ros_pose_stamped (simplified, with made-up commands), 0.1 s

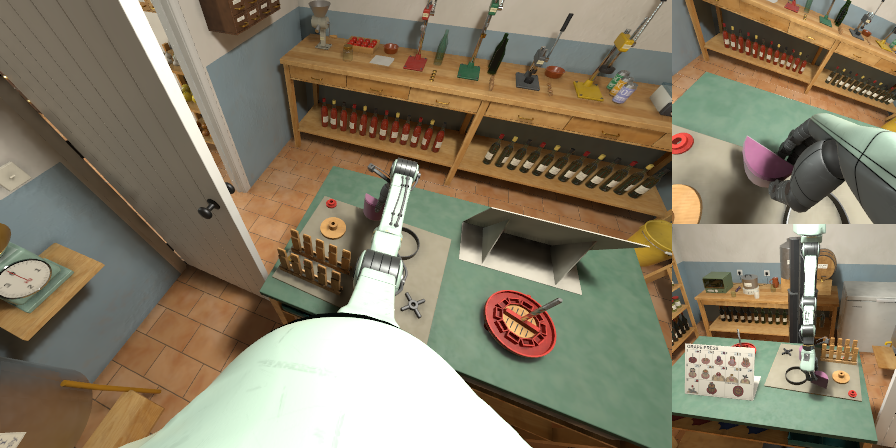R 769 -155 119, -14 33 -93, 79 -53 -31, 28, tips 21 33 148, 31 80 150, 8 79 149, -13 51 67. Base. Camera 105 2 894, 59 2 -80, 3 -100 0
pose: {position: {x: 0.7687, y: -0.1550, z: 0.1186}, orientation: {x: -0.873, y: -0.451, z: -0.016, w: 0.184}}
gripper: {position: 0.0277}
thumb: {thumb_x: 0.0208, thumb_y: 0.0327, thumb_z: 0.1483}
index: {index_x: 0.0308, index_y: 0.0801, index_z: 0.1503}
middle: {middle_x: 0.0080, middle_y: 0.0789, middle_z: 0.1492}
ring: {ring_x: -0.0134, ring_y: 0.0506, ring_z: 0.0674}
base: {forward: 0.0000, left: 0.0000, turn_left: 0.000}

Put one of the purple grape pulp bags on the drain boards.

pose: {position: {x: 0.7564, y: -0.1695, z: 0.1241}, orientation: {x: -0.896, y: -0.404, z: -0.029, w: 0.180}}
gripper: {position: 0.0132}
thumb: {thumb_x: 0.0230, thumb_y: 0.0626, thumb_z: 0.1383}
index: {index_x: 0.0287, index_y: 0.0625, index_z: 0.1441}
middle: {middle_x: 0.0073, middle_y: 0.0649, middle_z: 0.1435}
ring: {ring_x: -0.0134, ring_y: 0.0506, ring_z: 0.0673}
base: {forward: -0.0001, left: 0.0000, turn_left: 0.000}
